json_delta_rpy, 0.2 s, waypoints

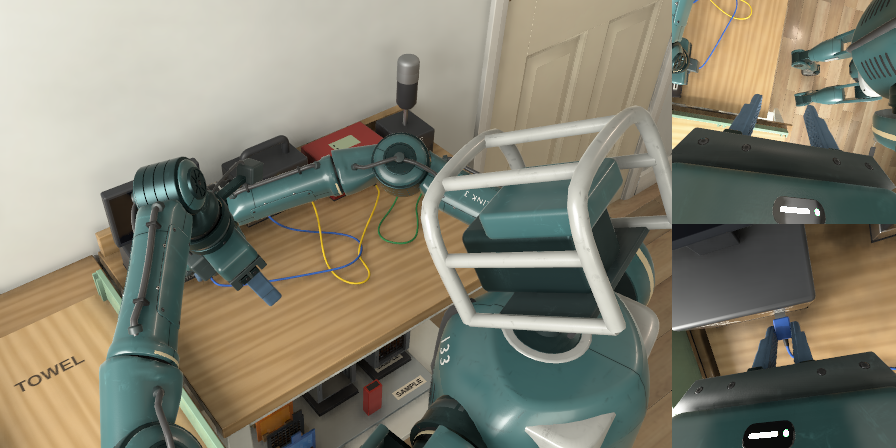R 646 -23 35, 38 -13 -91, -32 -95 1, 20. L 366 124 303, -13 -40 -91, -95 31 0, 59. Base. Camera -124 591 988, 46 -59 -66, -80 -60 -1

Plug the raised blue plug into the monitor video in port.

{"right": {"position": {"x": 3.4, "y": -0.9, "z": 1.0}, "rotation": {"roll": -0.1, "pitch": -0.3, "yaw": 0.0}, "grip": 0.00}, "left": {"position": {"x": -0.1, "y": -0.3, "z": -0.1}}, "base": {"forward": -0.5, "left": -0.2, "turn_left": 0.0}}
